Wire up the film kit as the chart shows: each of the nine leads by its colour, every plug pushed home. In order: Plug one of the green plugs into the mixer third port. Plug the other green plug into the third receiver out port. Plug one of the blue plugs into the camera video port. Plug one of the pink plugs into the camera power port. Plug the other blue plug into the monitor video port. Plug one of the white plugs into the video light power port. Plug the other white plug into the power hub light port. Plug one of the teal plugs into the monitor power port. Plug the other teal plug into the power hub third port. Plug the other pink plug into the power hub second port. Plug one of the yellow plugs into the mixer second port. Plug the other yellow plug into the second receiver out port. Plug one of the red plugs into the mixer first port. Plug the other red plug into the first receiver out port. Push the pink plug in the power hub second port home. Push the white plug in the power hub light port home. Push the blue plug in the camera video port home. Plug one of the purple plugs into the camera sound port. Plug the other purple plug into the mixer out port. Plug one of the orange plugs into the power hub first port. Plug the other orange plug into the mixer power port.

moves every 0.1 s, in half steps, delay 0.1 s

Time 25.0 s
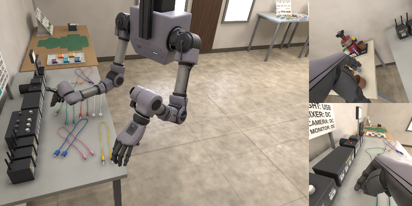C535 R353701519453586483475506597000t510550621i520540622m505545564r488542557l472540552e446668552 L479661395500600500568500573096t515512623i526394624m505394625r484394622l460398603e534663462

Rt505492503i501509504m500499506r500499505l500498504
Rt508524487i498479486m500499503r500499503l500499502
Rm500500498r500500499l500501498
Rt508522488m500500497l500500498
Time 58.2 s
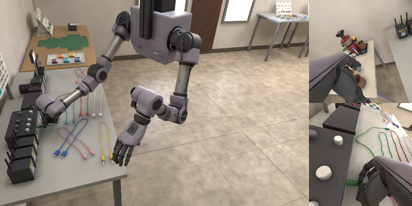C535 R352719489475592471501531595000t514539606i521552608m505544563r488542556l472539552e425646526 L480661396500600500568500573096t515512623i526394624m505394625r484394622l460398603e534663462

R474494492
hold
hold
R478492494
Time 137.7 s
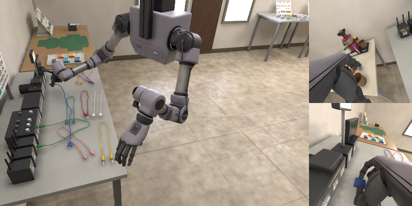C535 R326710589465593488482506598007t516531608i522561609m505545562r488544555l472540551e419654609 L482661396500600500567500574096t515512623i526394624m505394625r484394622l460398603e536663463

R477540532t503515493i499486492
R480532526499504503500t503516493i499485491
R484524521t504518491i499483489
R490516515498502501500t503518491
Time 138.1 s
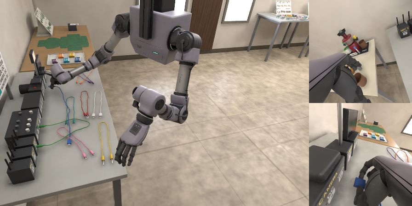C535 R322716595464593489485506599007t516531608i522561609m505545562r488544555l472540551e418655607 L482661396500600500567500574096t515512623i526394624m505394625r484394622l460398603e536663463

R495508508t503516493i499485491
R499502503t502511495i499489494
Rt502508497i499492496
hold
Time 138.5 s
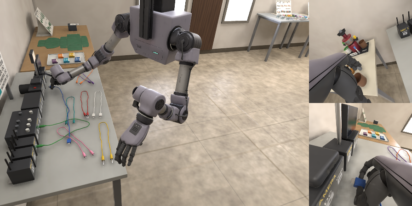C535 R321718596464592488485507599007t516531608i522561609m505545562r488544555l472540551e417655606 L482661396500600500567500574096t515512623i526394624m505394625r484394622l460398603e536663463

hold
R495500499502500499500
R489502497502498496500
R485502495
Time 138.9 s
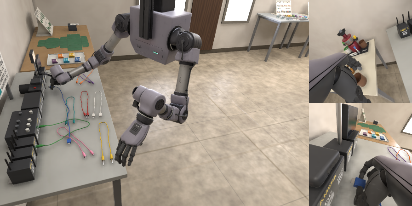C535 R320718596465593489485506599007t516531608i522561609m505545562r488544555l472540551e416655604 L482661396500600500567500574096t515512623i526394624m505394625r484394622l460398603e536663463

R484502496501498497500
R485500497502498496500
R485500497502498496500
R486500496
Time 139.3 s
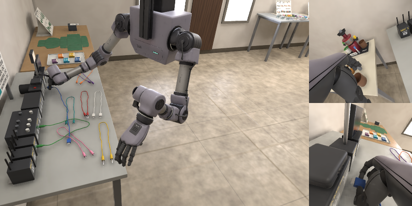C535 R317719595468594489483506598007t516531608i522561609m505545562r488544555l472540551e413655599 L482661396500600500567500574096t515512623i526394624m505394625r484394622l460398603e536663463

R489502497502498496500
R493500500
hold
hold
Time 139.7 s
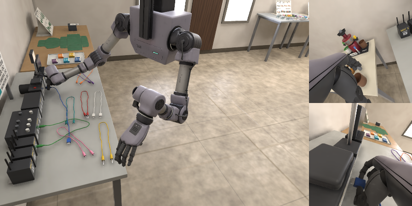C535 R315719595469595490483505598007t516531608i522561609m505545562r488544555l472540551e412654597 L482661396500600500567500574096t515512623i526394624m505394625r484394622l460398603e536663463

R500500500
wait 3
R498502501
R497502502
R496500500
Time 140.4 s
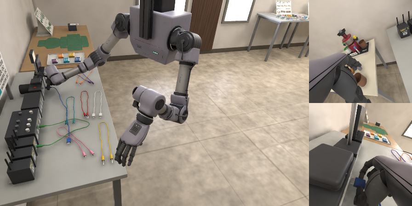C535 R315719595469595490483505598007t516531608i522561609m505545562r488544555l472540551e411654596 L482661396500600500567500574096t515512623i526394624m505394625r484394622l460398603e536663463

hold
R497500499
R497500499
hold
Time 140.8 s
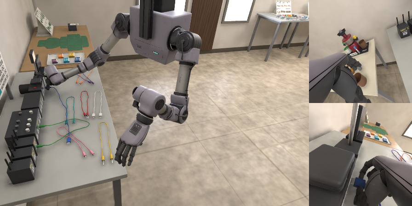C535 R314719595469595490483505598007t516531608i522561609m505545562r488544555l472540551e411654596 L482661396500600500567500574096t515512623i526394624m505394625r484394622l460398603e536663463

R497498499
hold
R496500500
R495500499
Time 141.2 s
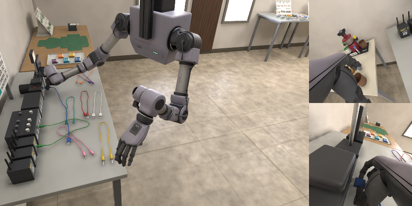C535 R314719595469595490483505598007t516531608i522561609m505545562r488544555l472540551e411654595 L482661396500600500567500574096t515512623i526394624m505394625r484394622l460398603e536663463

hold
R495498499t502510496i499490495
R492498498t502512495i499489494
R492498498t503514494i499487493
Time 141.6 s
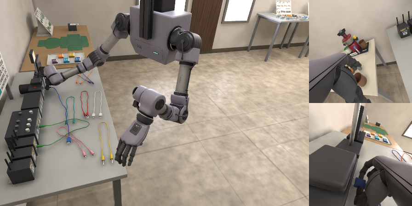C535 R313719594469595490483505598007t515531608i522561609m505545562r488544555l472540551e410654594 L482661396500600500567500574096t515512623i526394624m505394625r484394622l460398603e536663463

R498498501t504516493i499485491
R500498500t504517492i499484490
R500500500
hold
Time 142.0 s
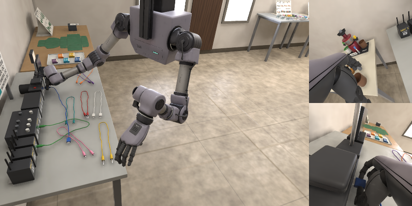C535 R313719594469595490483505598007t515531608i522561609m505545562r488544555l472540551e410654595 L482661396500600500567500574096t515512623i526394624m505394625r484394622l460398603e536663463

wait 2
Rt504516493i499485491
Rt503511495i499490494m500501499r500500499l500501499
R497500499t503508497i500492496
R495498499r500499500
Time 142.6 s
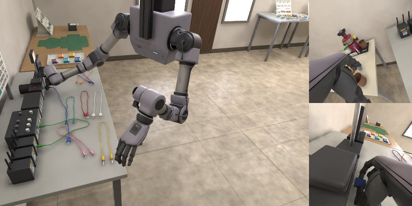C535 R313719594469595490483505598007t515531608i522561609m505546561r488544554l472541550e410654594 L482661396500600500567500574096t515512623i526394624m505394625r484394622l460398603e536663463

R494498497m500499501r500500501l500499501
R492498498t503511496i499490495r500500501
R489496497t503513495i499488494
Rt504515493i499486492
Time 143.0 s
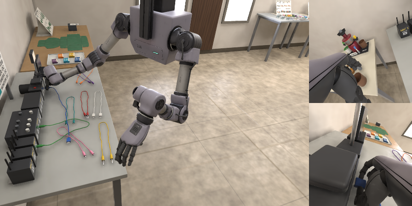C535 R313719594469595490483505598007t515531608i522561609m505545562r488543555l472540551e410654593 L482661396500600500567500574096t515512623i526394624m505394625r484394622l460398603e536663463

R490496494t504516492i499485491
R490496494t505518491i499483489
R488496495i499483490
R487496494
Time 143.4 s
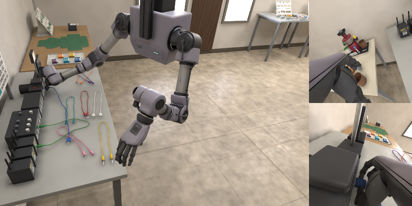C535 R313719594470595490483505598006t514531608i522561609m505545562r488543555l472540551e409653593 L483661396500600500567500574096t515512623i526394624m505394625r484394622l460398603e536663463

R487494494
R485494495
R484496493
R484494493
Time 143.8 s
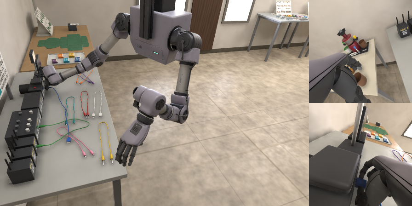C535 R312719594470595490483505598006t513532607i522561609m505545562r488543555l472540551e409653592 L483661396500600500567500574096t515512623i526394624m505394625r484394622l460398603e536663463

R483494494
R482494492
hold
R482494492
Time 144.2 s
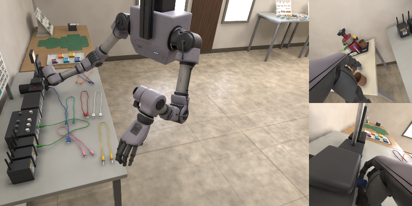C535 R312719594470595490483505598006t512532607i522561609m505545562r488543555l472540551e408653591 L483661396500600500567500574096t515512623i526394624m505394625r484394622l460398603e536663463

hold
R482494492t506517492
R479494492
hold
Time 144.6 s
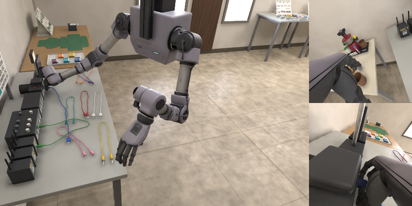C535 R311719594470595490483505598006t511532607i522561609m505545562r488543555l472540551e408653590 L483661396500600500567500574096t515512623i526394624m505394625r484394622l460398603e536663463

hold
hold
hold
R487494494
R492494495
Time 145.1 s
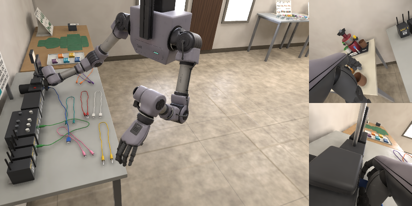C535 R311719594470595490483505598006t510532607i522561609m505545562r488543555l472540551e408653590 L483661396500600500567500574096t515512623i526394624m505394625r484394622l460398603e536663463

R494496497
R496498498
hold
hold
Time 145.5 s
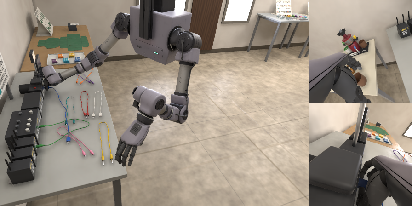C535 R311719594469595490483505598006t511532607i522561609m505545562r488543555l472540551e408653591 L482661396500600500567500574096t515512623i526394624m505394625r484394622l460398603e536663463

hold
hold
R497500499
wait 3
Rt505514494i499486492
Rt502505498i500494497
Rt500499500i500500501
Ri500501500
Rt500499500
R499500498i500501500
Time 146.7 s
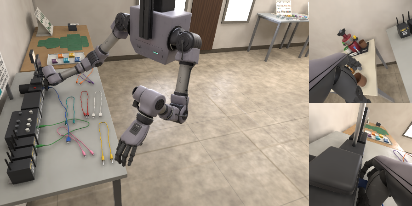C535 R311719594469595490483505598008t510530607i522562609m505545562r488543555l472540551e408653591 L482661396500600500567500574096t515512623i526394624m505394625r484394622l460398603e536663463

Rt500497501i500503500
Rt502494501i501506500m500499503r500499502l500499502
Rt503495501m500498507r500499505l501498505
Rt503497500i500503500m500499509r500499506l501498506
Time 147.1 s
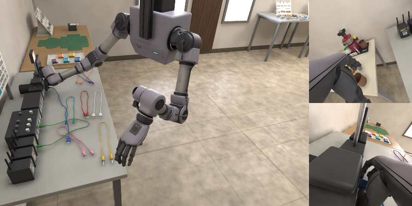C535 R311719593469595490483505598015t512525608i523568609m505544565r488542558l473539553e408653591 L482661396500600500567500574096t515512623i526394624m505394625r484394622l460398603e536663463

R501500502t503499500r500499505l500499505
R506498503t502500500m500501505r500499505l500499504
R515498505m500500503r500498504
R520500507r500499503
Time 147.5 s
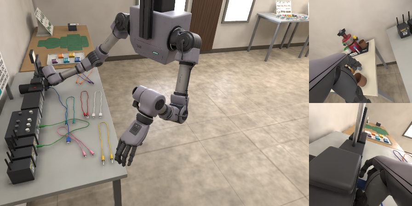C535 R312719594469595490483505598016t515525608i523568610m505544573r489541564l473537559e410654594 L482661396500600500567500574096t515512623i526394624m505394625r484394622l460398603e536663463

R521502508
R523502507r500500501
R524502509
R516500507
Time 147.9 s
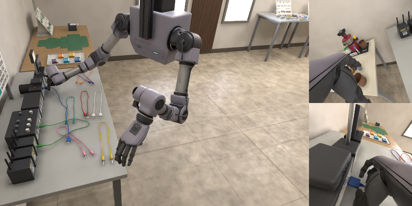C535 R317719596469595490483505598016t515525608i523568610m505543574r489540566l473537559e413655600 L482661396500600500567500574096t515512623i526394624m505394625r484394622l460398603e536663463

hold
hold
R499500498
hold
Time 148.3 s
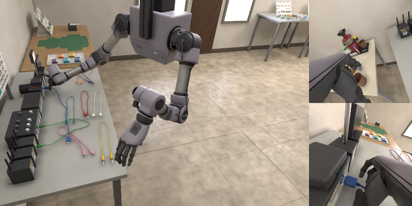C535 R318719596469595490483505598016t515525608i523568610m505543574r489540566l473537559e414655601 L482661396500600500567500574096t515512623i526394624m505394625r484394622l460398603e536663463

hold
R499502498t501501500i500499500
R499504498t501504500i500495500
R501504497t500504500
Ri500495500
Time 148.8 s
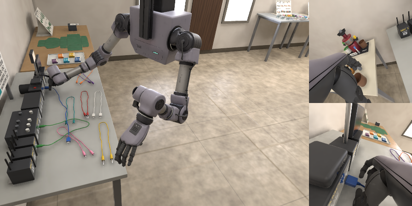C535 R318720596469595490483505598011t516528608i522565610m505543574r489540566l473537559e414655600 L482661396500600500567500574096t515512623i526394624m505394625r484394622l460398603e536663463

Rt500502500i500495500
Ri499495500
Rt500502500i499495500
Rt500503500i500495500
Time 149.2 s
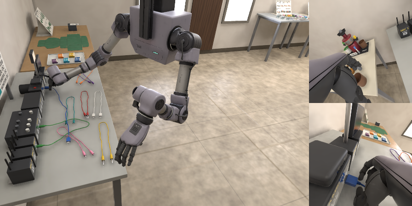C535 R318720596469595490483505598006t516530608i522559610m505543574r489540566l473537559e414655600 L482661396500600500567500574096t515512623i526394624m505394625r484394622l460398603e536663463

Rt500504500i500495500
R498500501t500504500i500495500
Rt500504500i500495500
R497500499t500504500i500496500
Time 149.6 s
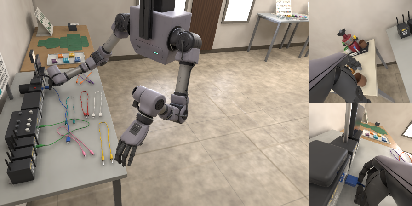C535 R318720596469595490483505598000t516534608i521553610m505543574r489540566l473537559e414655600 L482661396500600500567500574096t515512623i526394624m505394625r484394622l460398603e536663463

R496500498t500501500i500498499
R495500496t501509496i499491494m500500498r500500498l500501499
R494498497t503516492i499485489m500500497r500500497l500500497
R492498495t503519489i498482486m500500497
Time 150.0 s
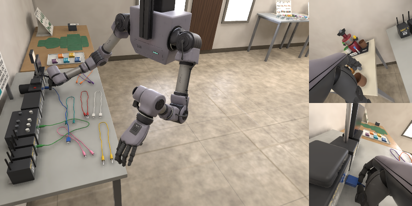C535 R318720596469595490483505598000t515536608i521551609m505543572r489540564l473538558e413655599 L482661396500600500567500574096t515512623i526394624m505394625r484394622l460398603e536663463

R492496495i499483487m500500497r500500497l500500498
R491496493m500500497r500500497l500500498
R490496494t504517491m500500497l500500498
R489496493m500500497r500500497l500500498
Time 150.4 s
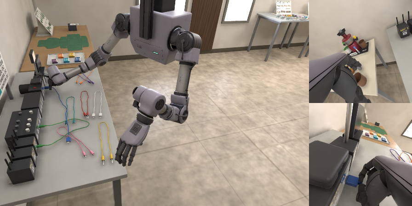C535 R317720596470595490483505598000t514538607i521551609m505543568r489540561l473537555e413655598 L482661396500600500567500574096t515512623i526394624m505394625r484394622l460398603e536663463

R488494491m500500497l500501498
R488494491
R487496489m500500497r500501498l500501498
R487496489
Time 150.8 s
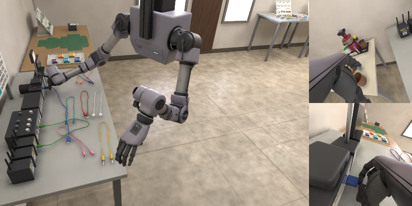C535 R317720596470595490483505599000t514538607i521551609m505543565r488541558l473538553e412654597 L483661396500600500567500574096t515512623i526394624m505394625r484394622l460398603e536663463

R488494491
R485494490m500501499r500501498l500501499
hold
R484494489
R481494488
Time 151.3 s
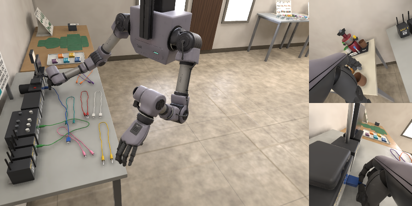C535 R317720596470595491484505599000t514538607i521551609m505544563r488542556l472539551e412654597 L483661396500600500567500574096t515512623i526394624m505394625r484394622l460398603e536663463

R480492489
R479492487
R477492488
R474492487
